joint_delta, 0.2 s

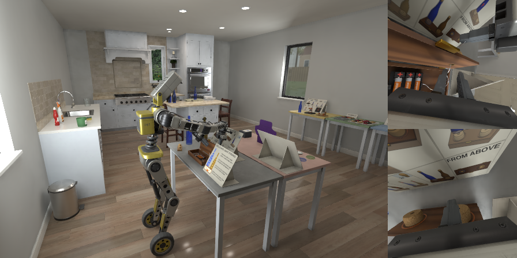R joints 73 10 -74 43 79 -82 -149, 581 -83 146, -4 18 -98, -1 -98 -18, 0. L joints 46 29 -70 103 40 -45 -104, 471 -40 154, 44 -64 -63, -9 -73 67, 24. Torso joints 448. Base. Camera -366 -1578 777, 40 88 -26, 91 -42 0

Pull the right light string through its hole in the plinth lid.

R506573512643479519555500 B500500500
